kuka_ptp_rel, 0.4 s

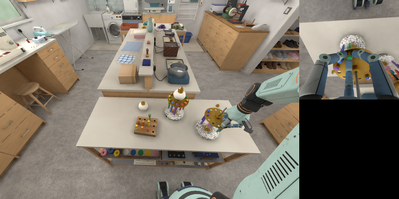R joints 34 14 116 7 42 -93, 341 -230 196, 1 0 -100, 58 82 1, 15, tips 0 -15 146, 14 8 146, -14 8 146. Torso joints 274. Base. Camera 51 210 742, 66 0 -75, 0 -100 0

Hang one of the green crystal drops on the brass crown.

PTP_REL {A1 -0.02, A2 0.18, A3 0.14, A4 0.04, A5 -0.31, A6 -0.03}
GRIP(0.0)
SET_index({index_x 1.3, index_y 0.1, index_z 1.0})
SET_middle({middle_x -0.2, middle_y 0.9, middle_z 1.0})
